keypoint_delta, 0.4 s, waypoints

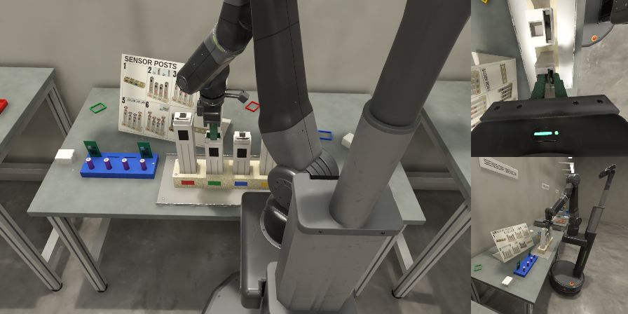R -54 696 774, 0 100 0, -2 0 -100, 17. Base. Camera 926, 1 72 70, 100 -2 0

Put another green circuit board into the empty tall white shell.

R499491501 B500500500
